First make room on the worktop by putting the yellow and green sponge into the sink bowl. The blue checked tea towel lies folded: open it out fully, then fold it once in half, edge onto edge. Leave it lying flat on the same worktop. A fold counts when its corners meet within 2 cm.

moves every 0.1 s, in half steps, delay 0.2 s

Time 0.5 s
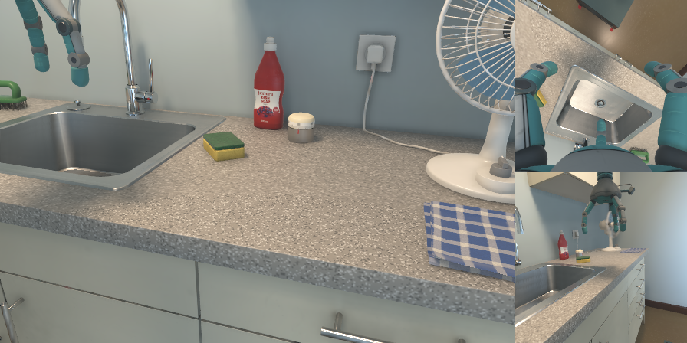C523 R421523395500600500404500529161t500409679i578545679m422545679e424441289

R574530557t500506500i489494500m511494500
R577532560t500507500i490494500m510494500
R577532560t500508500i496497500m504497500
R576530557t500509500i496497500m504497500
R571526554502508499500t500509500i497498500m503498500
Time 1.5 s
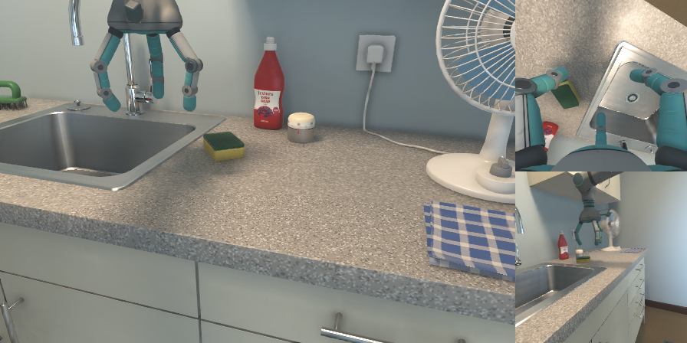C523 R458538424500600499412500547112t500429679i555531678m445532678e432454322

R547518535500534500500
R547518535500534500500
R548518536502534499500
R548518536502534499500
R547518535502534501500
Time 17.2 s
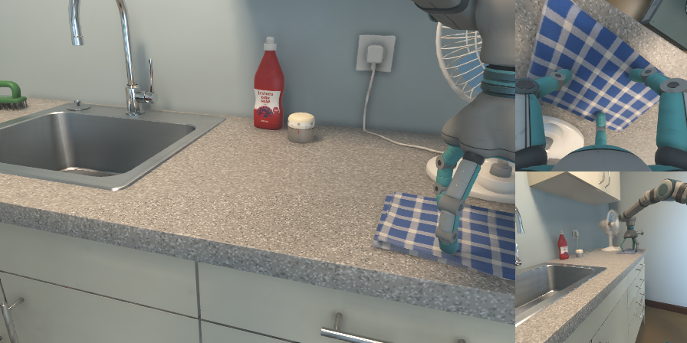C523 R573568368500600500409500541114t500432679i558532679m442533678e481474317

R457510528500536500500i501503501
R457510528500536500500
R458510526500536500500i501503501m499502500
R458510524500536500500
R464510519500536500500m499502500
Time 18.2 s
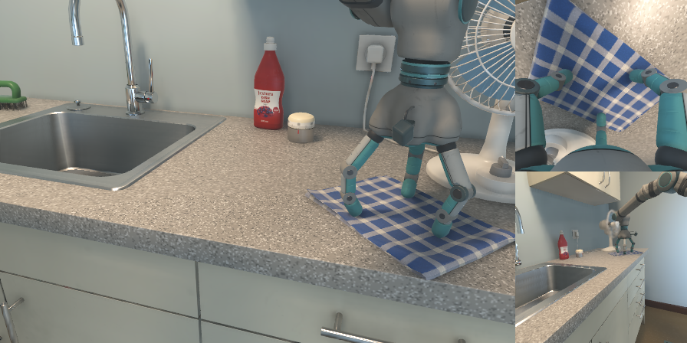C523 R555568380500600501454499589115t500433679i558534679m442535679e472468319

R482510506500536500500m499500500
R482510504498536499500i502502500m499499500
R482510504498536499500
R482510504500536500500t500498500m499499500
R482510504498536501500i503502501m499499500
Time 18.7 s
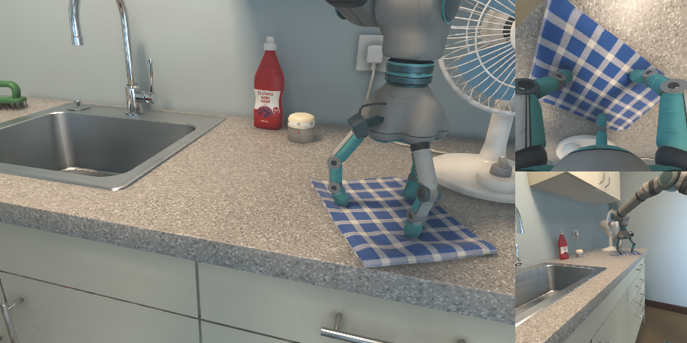C523 R551568382500600500486500599115t500433679i558534679m442535679e469466319

R482510504498536501500m499499500
R483510502500536500500
R484510500498536499500t500499501i503502501m499498501
R482510499498536501500
R482510497498536501500
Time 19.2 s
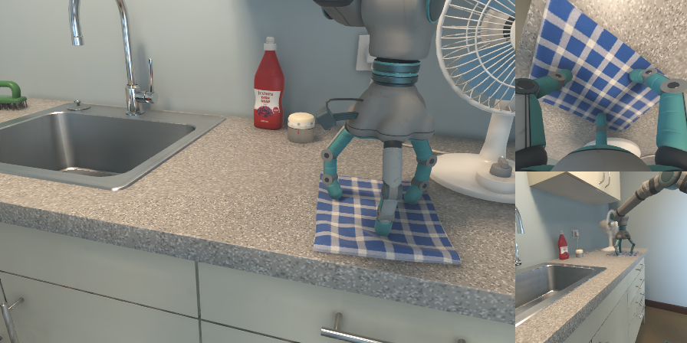C523 R547568383500600501520499598115t500433679i558534679m442534679e467465319

R485510496498536499500m499499500
R485510496500536500500t500499500
R487510494499536502500
R487510494498536501500
R487510494498536501500m498500500
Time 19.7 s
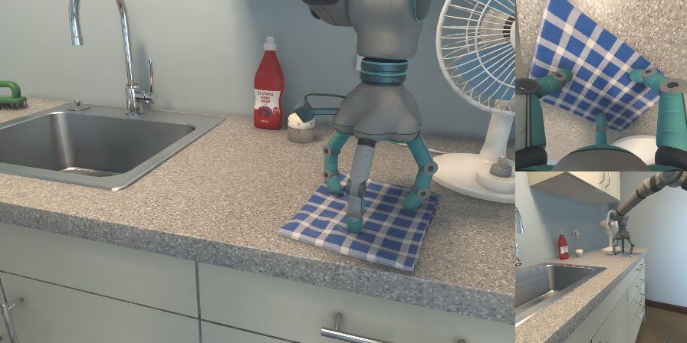C523 R543568383500600501552499586115t500433679i559534679m442533679e465463317

R489510495498536499500
R489510493498536499500t500499499i502503499m497500500
R490510491499536502500
R490510491499536502500
R490508491498536501500t500499500i501502500
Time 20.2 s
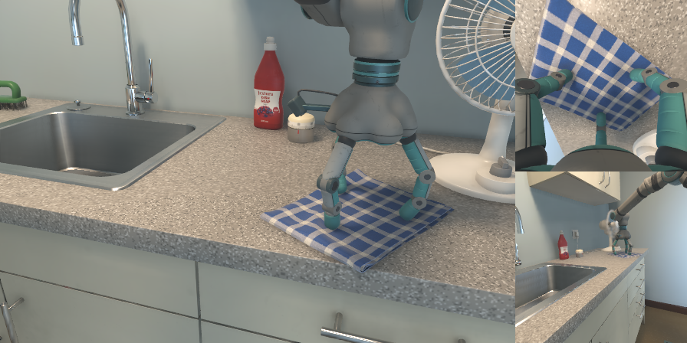C523 R541568381501600501577499564115t500433679i559534679m442534679e463461316

R490508491498536501500
R492508490499538502500i500501501m498499501
R492508490499538502500t500499501
R490508489499536502500i500500501
R490510489499536502500
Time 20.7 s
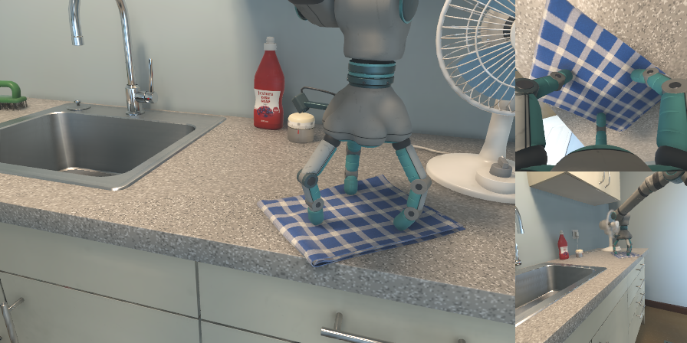C523 R539568379501600500594499534116t500433678i559535679m442534679e462460314

R491510487499536502500
R491510487499536502500
R491510487499536502500
R491510487499536502500
R491510487499532502500i499500500
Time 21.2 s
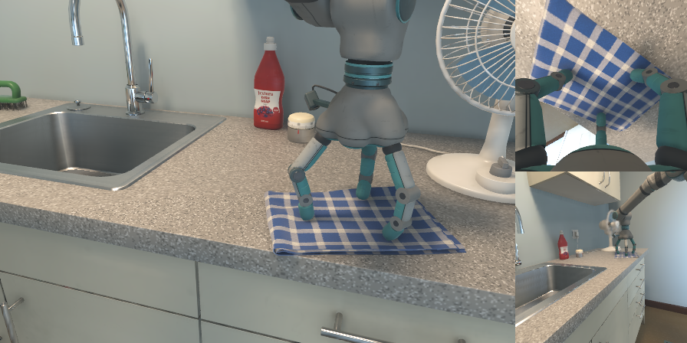C523 R537568377501600500600499501115t500433679i559534679m442534679e460458312

R492510490499528502500
R494510492499520502500t500499500
R495510495499514502500m498499500
hold
hold
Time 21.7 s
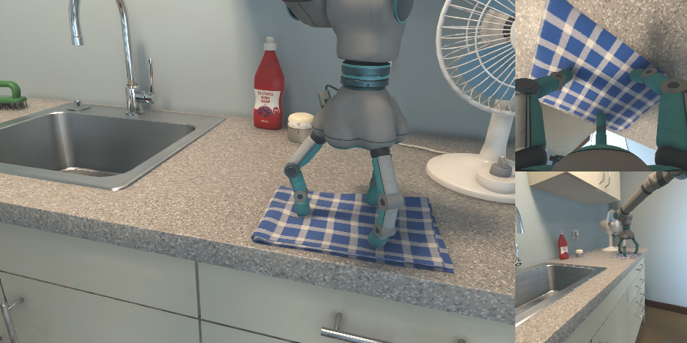C523 R536568375501600500597499476115t500433679i559534679m442534679e459457311

R497492497
R499476498t500501500i498500500m500499500
R506466502500494500500t500505500i494497500m506497500
R512466503500486500500t500507499i492495499m509496499
R515476506500478500500t500502500i499499500m502500500
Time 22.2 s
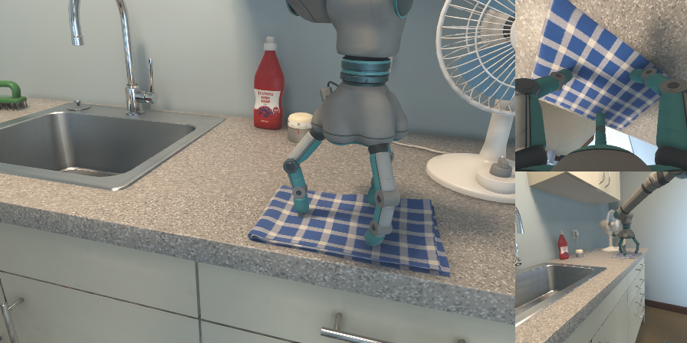C523 R536565374500600500597500475114t500433679i557534679m441533679e459456310

R515486506499472502500t500504500i496497500m504498500
R515492504499468502500t500501500i501500500m500501500
R517494505500466500500t500501500
R519496507500466500500t500503500i495497500m505497500
R519494507500468500500t500504500i497498500m503498500
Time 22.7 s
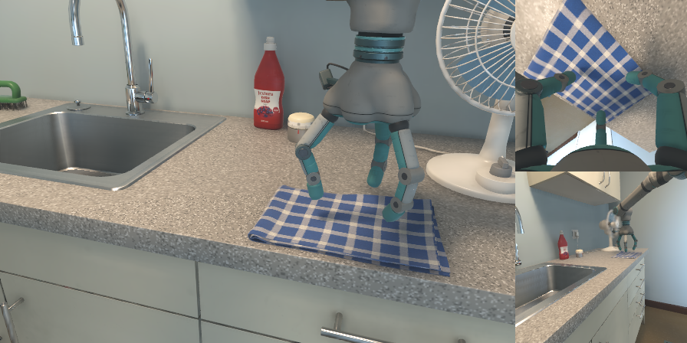C523 R540560376500600500600500501101t500439679i552530679m448530679e461457312

R519496505500468500500i496498500m503498500
R519496505501466498500t500504500i498499500m502499500
R519496507500466500500i496498500m504498500
R519496507500468500500t500504500
R519496505500468500500i496498500m504498500
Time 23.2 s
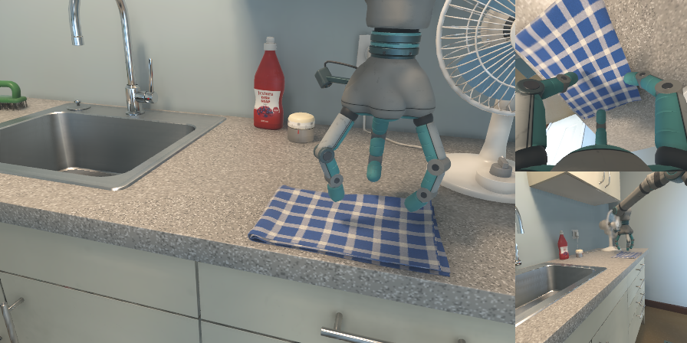C523 R545559378500600500594500533092t500444679i548528679m451528679e464460314

R519496505500466500500t500504500i497498500m503498500
R519494507500466500500i496498499m503498499
R519496505500468500500t500504500i497498500m503498500
R519496505501468498500i497498500m503498500
R519498505500468500500t500505499i493496499m507496499
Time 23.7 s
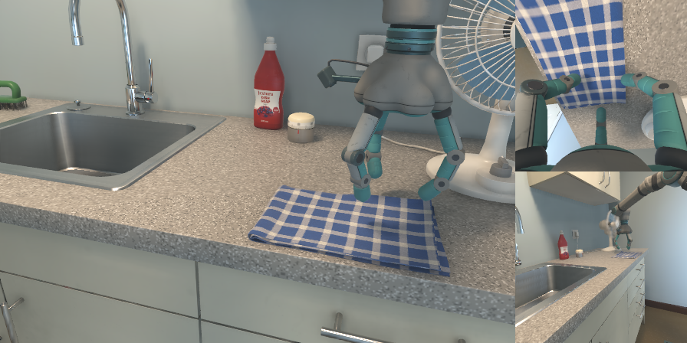C523 R551557379500600499579501562081t500449679i543525678m456525678e468463317

R519494507500466500500t500501500i499500500m501500500
R519496507500466500500t500504499i496498499m504498499
R519494507500470500500t500503501i499499501m502499501
R517498505500472500500t500502500i498498500m502499500
R514496504502474501500t500503501i499499501m502499501
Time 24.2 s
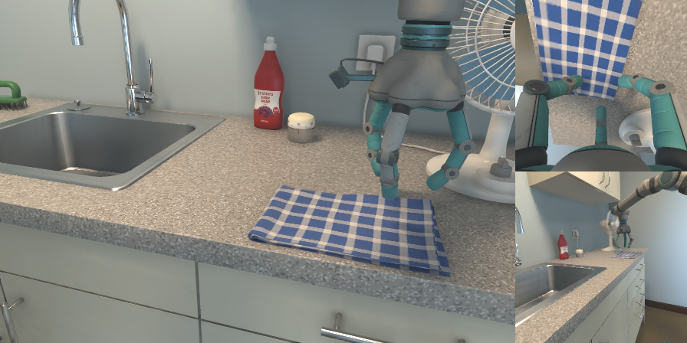C523 R556556381500600499555501583070t500454678i538522678m461523678e472467319

R512498503500480500500t500502500i497498500m502499500
R508498502501488498500t500505498i493496498m506496498
R503498503501492498500t500502499i498499499m502499499
R502498501500496500500t500500501i502501501m499500501
hold
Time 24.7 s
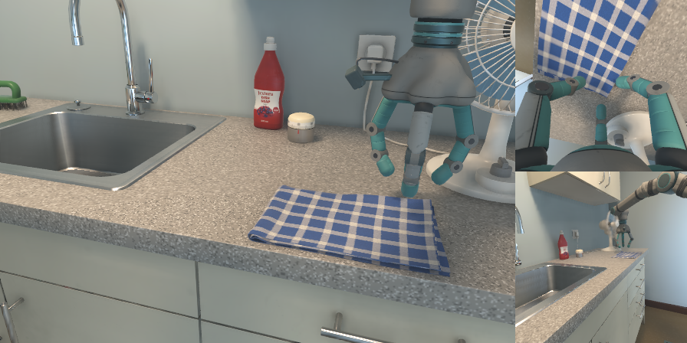C523 R559556382500600500538500592059t500460678i533519678m466520677e473469320

Rt500499501
hold
R502500501
R511508507502500499500
R520518511507498498500
R526526513509498496500
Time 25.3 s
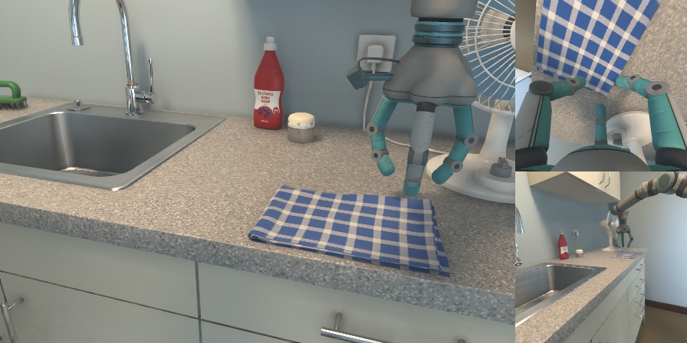C523 R560556382500600500537500593063t500458679i536520679m464521679e474470321

R527528515509498496500
R520530511507498498500
R513526507
R505524503502500499500
R502520501t500506500i495497500m505498500
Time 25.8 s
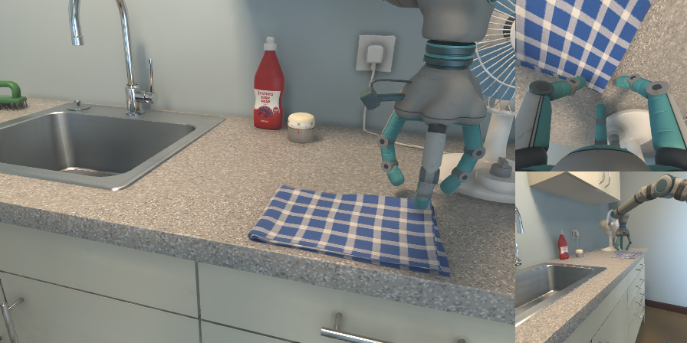C523 R566563386502600507535493593063t500458679i536520679m464521679e478474322

R499510498
R497504495t500506500i495497500m505497500
R497502495t500506500i495497500m505497500
R498502493t500506500i495497500m504497500
R498502493t500505500i495497500m505497500
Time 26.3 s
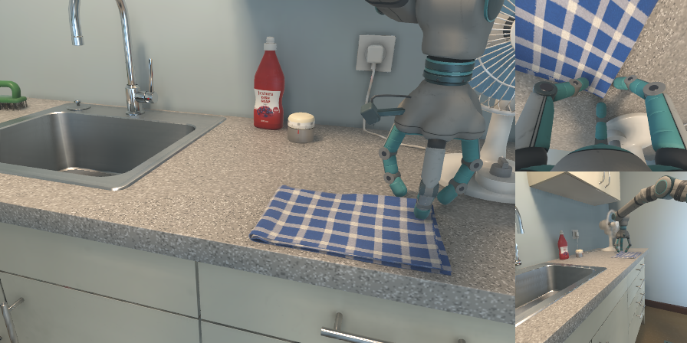C523 R566567386503600507535492593051t500465679i531518679m469518679e478474322

R498502493t500505500i495497500m505497500
R497502495t500505500i495497500m505497500
R497502495t500505500i495497500m505497500
R498502493t500505500i494497500m505497500
R500500494t500505500i494497499m505497499
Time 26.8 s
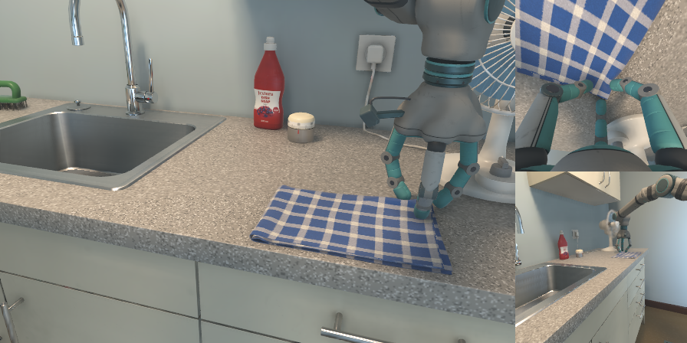C523 R565567384503600507535492593034t500474679i524513679m476514679e477473320

R499500496t500504500i494497499m505497499
R497502495t500505500i495497499m505497500
R498502493t500504500i496497500
R498500493t500504500i496498500m504498500
R497500495t500504500i496498500m505497500
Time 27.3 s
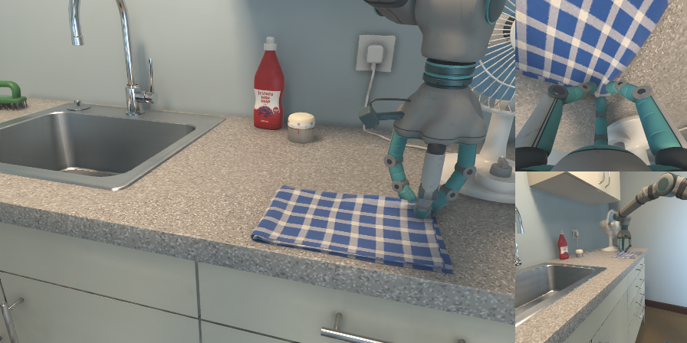C523 R565567382503600507535492593017t500482678i516509679m483510679e476471319

R499502496t500504501i495497500m505497500
R498502493t500504501i495497500m505497500
R498502493t500505500i495497499m506497499
R498502493t500506500i493496499m507496499
R498502493t500502499i496497498m504497498
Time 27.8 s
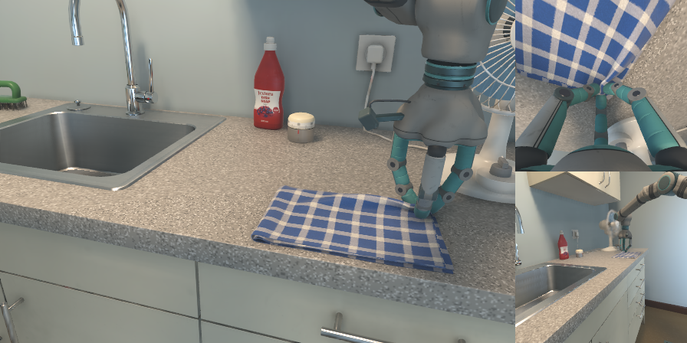C523 R564567381503600508535492593007t500488680i512508681m487507681e476470318

R498504493t500507497i489492494m510493494
R496504493t500512493i482488488m517489489
Rt500515492i479487486m520487487
R499502498
hold
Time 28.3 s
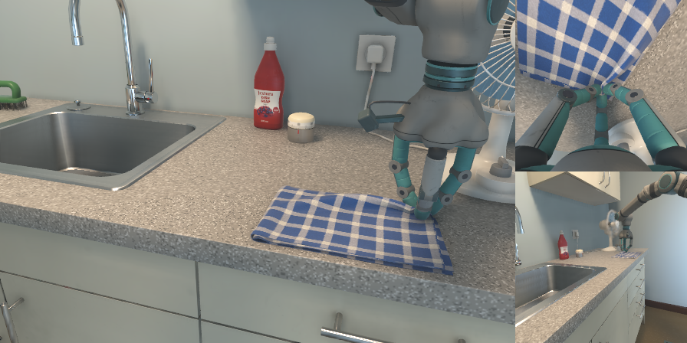C523 R564567379503600508535492593003t500491679i510507681m490507680e475469317

hold
R496494499
R494484500
R491468502
R489458501
R489458501
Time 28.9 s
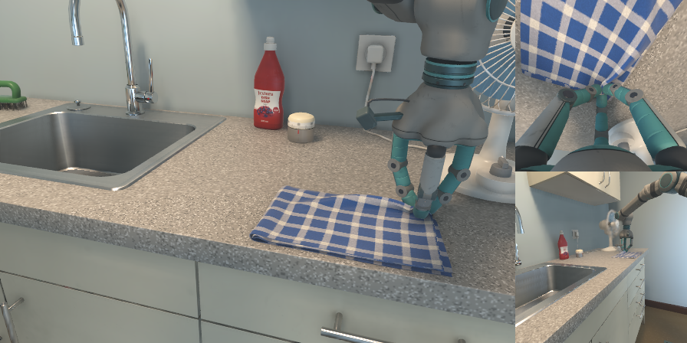C523 R563565379503600507535492593003t500491679i510507681m490507681e474467317

R492466500
R496478499
R498492499
hold
hold
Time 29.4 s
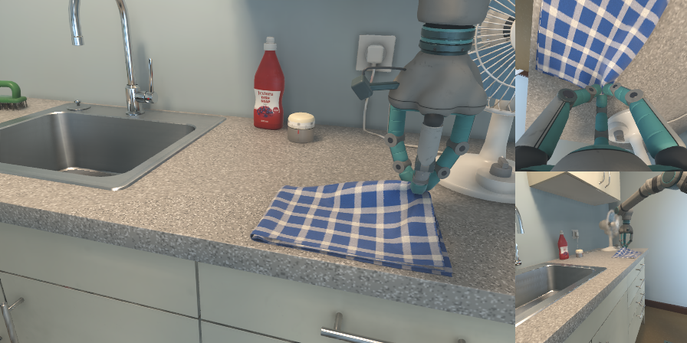C523 R561556379503600508535492593003t500491679i510507681m490507681e472465315

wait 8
R488484513
R474468526499500498500
R463456538
R455452546499500498500
R451450553497500495500
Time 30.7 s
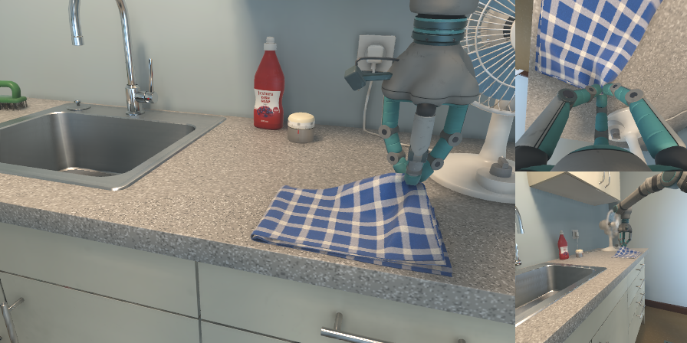C523 R557552383504600507535492593003t500491679i510507681m490507681e468463316

R446456556498500493500
R443466559498500493500
R440470561498500493500
R437478560496500493500
R435484559496500493500
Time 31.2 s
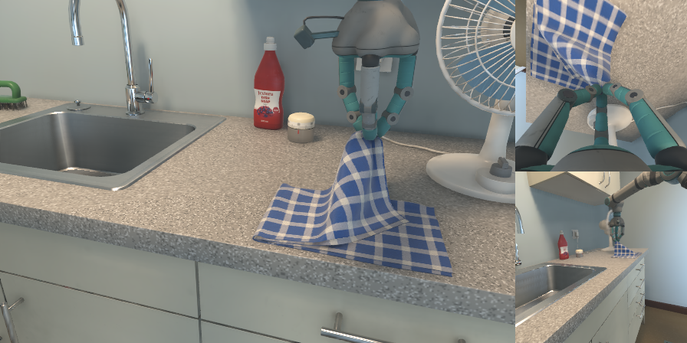C523 R542540399510599505535492593003t500491679i510507681m490507681e459460320

R433490559496500491500
R430494554497500489500
R425502548497500489500
R422508544495500488500
R420516537495500488500
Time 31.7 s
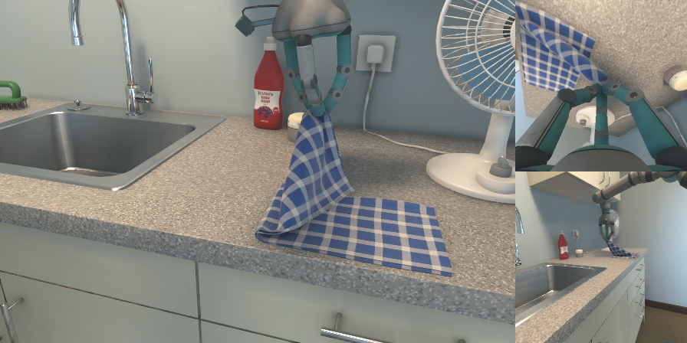C523 R523537414519598501534493594003t500491679i510507681m490507681e450460325

R418520530495500488500
R417526524493500486500
R416528519493500486500
R416534513494500484500
R417536509493500481500
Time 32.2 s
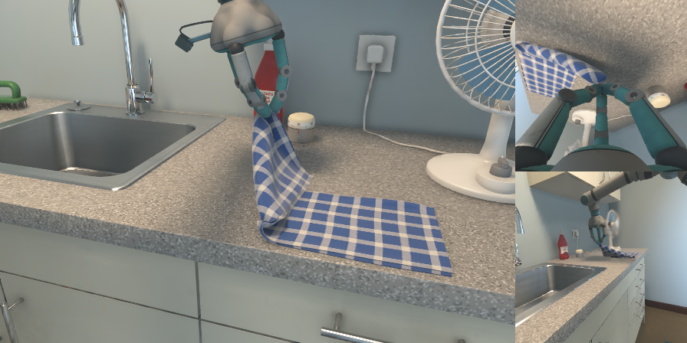C523 R501542423532595495534494594003t500491679i510507681m490507681e438460328

R418542505491500481500
R423542500491500479500e460506516
R431542494493500481500
R439540490493500486500
R446536486493500488500
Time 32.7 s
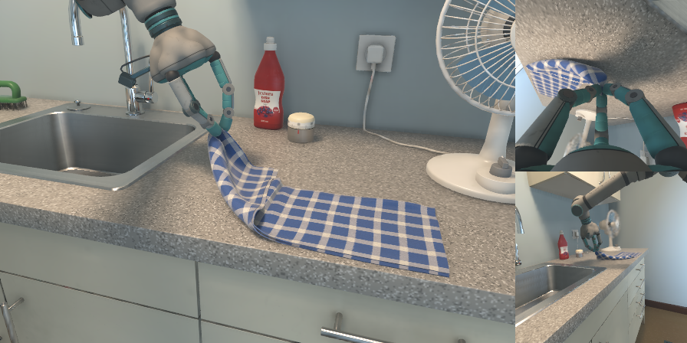C523 R479553424549586488533495594003t500491679i510507681m490507681e427462331

R450536485495500488500
R453536483496500491500
R455534482496502491500
R465528484496502493500
R474520489495500495500
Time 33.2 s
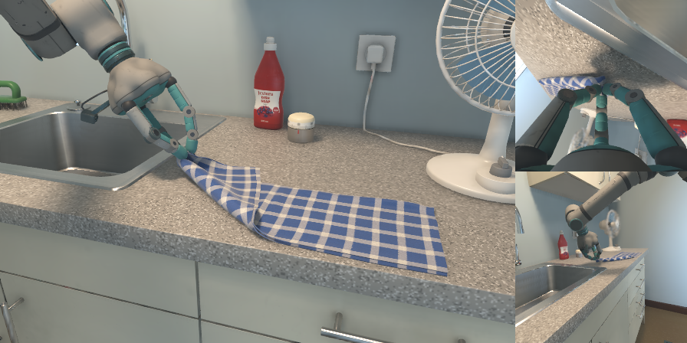C523 R465563420558579483532496595003t500491679i510507681m490507681e420465332

R487512494
hold
hold
hold
R500498500
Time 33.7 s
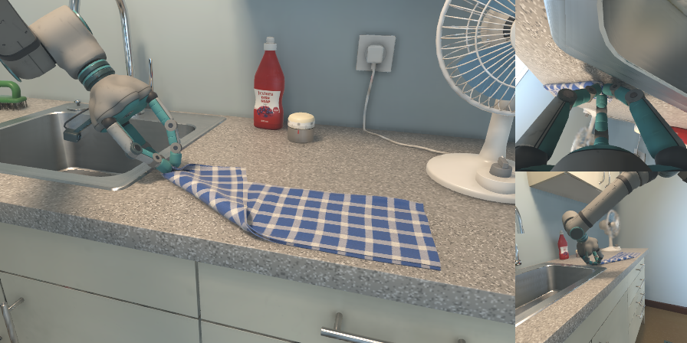C523 R460567418561577481533497595003t500491679i510507681m490507681e418466333

R500496500t500511494i484489489m516490489
R500494500t500500497i496496494m504496494
Rt500488499i508503497m492504497
R498496499t500496500i502500499m498500499
R489484501t500485501i514507501m486508501
R482470504t500493501i507504501m493504501
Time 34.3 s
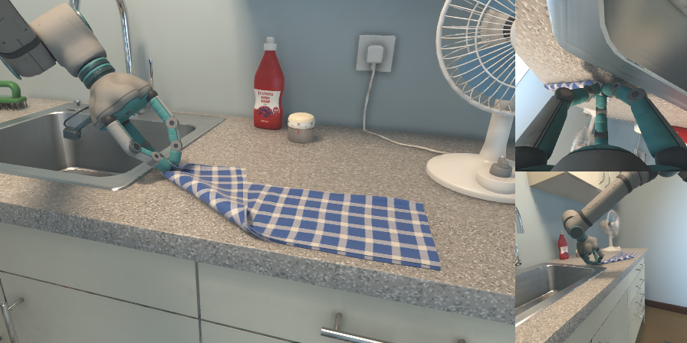C523 R460566418561577481533497595010t500484678i512507678m488507677e418466333

R490460506501496504500t500487500i512507500m488507500
R505458503501492513500t500493500m493504500
R525460498498488522500i505503500
R543468495499484529500
R552476493498484531500
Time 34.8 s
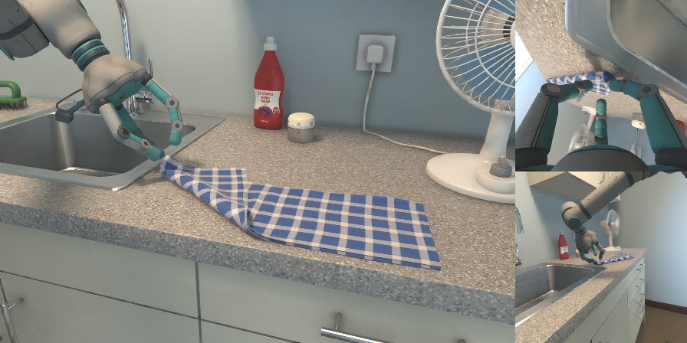C523 R459557419557581484528499596040t500470679i526515679m475515679e420460328

R556480492498484531500
R558482493500482531500
R558486493500482531500
R565496490501480527500
R571504490504478526500
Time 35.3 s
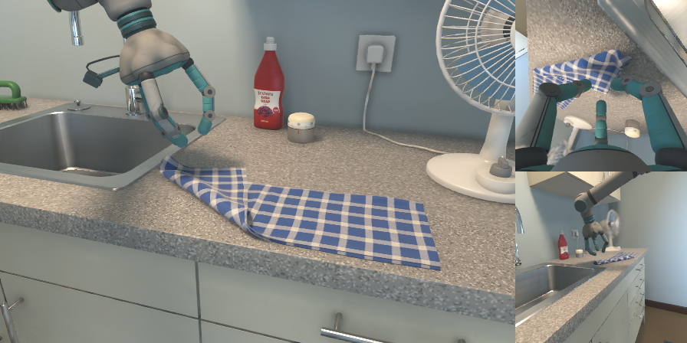C523 R473551417533594491511506599042t500469679i527515679m473515679e430455322

R573508490504476526500
R570514492504478526500
R562514492505482522500
R552510493504484518500
R536508495503488513500
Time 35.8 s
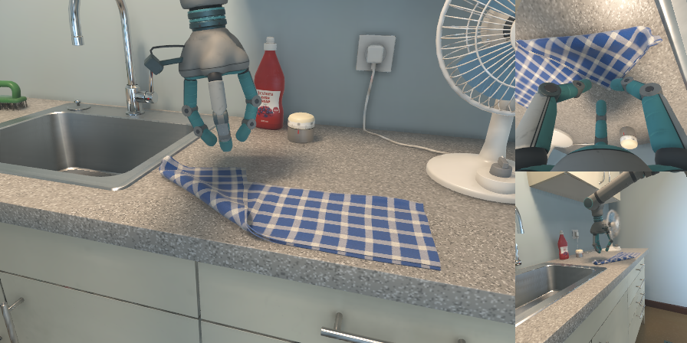C523 R492554415509600498489503599042t500469679i527515679m473515679e442457323

R524508496502492509500
R513502497
hold
hold
R492508506492502500500t500501500i499500500
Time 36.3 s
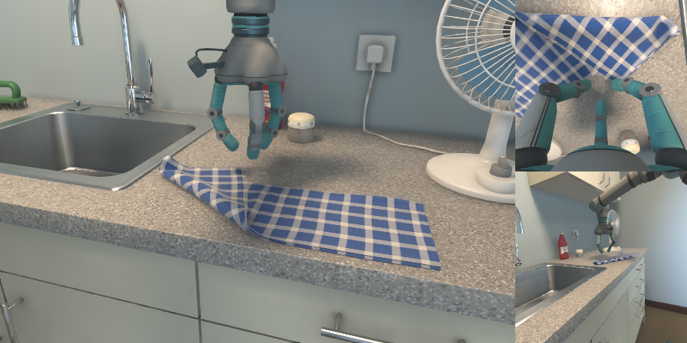C523 R499556414500600500481500598042t500469679i527515679m473515679e446458324

R484514514484504500500t500504498i495497498m504498498
R481518518480504499500t500505500i496498500m504498500
R483516516480504499500t500504500i496498500
R481520516481504501500t500503501i497498501m502499501
R484520514481504501500t500504500i496498500m503498500
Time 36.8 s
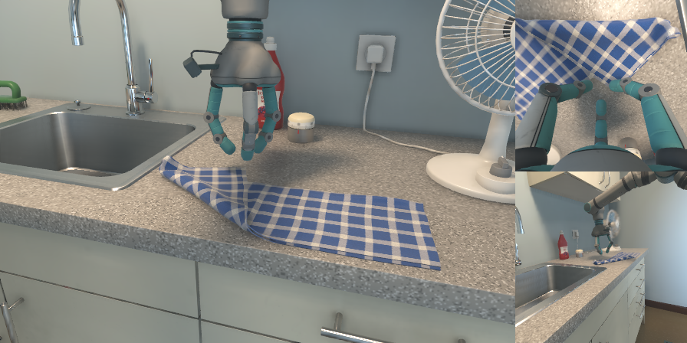C523 R496559416500599488483512598034t500473678i523513678m476514678e447466333

R489520511485504500500t500505500i496498500m504498500
R492520508492502500500m504498500
R497518503t500502499i497498499m503498499
R500518500t500506497i492495496m507495496
R500510500t500500501i500499500m501499500
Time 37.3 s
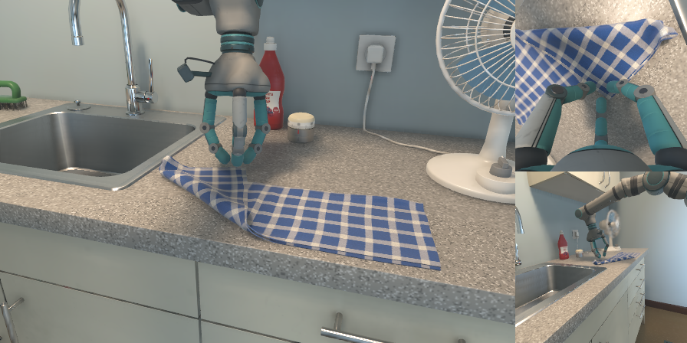C523 R492564419499597475486525596023t500479679i518511679m481511679e447475342

Rt500498501i502501501
hold
hold
R502506499
R504512499
